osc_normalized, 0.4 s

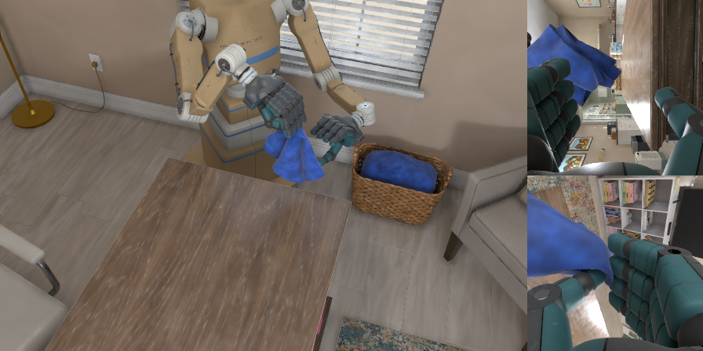R 740 -149 1132, 72 42 -56, 46 32 83, 1, tips 0 -25 177, 43 2 183, 14 2 183, -14 2 183, -43 2 183. L 650 46 864, 34 -94 -1, 0 1 -100, 105, tips 0 67 181, 43 -64 184, 14 -64 184, -14 -64 184, -43 -64 184. Camera 1728 -751 2145, -61 31 -73, 45 89 0

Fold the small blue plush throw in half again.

[0.014, 0.006, 0.009, 0.049, 0.022, -0.061, 1.00, 0.000, 0.000, 0.000, 0.000, 0.000, 0.000, 0.000, 0.000, 0.000, 0.000, 0.000, 0.000, 0.000, 0.000, 0.000, 0.021, -0.004, 0.010, 0.000, 0.003, 0.020, -0.29, 0.000, -0.028, 0.000, 0.000, 0.036, 0.001, 0.000, 0.036, 0.001, 0.000, 0.036, 0.001, 0.000, 0.036, 0.001]
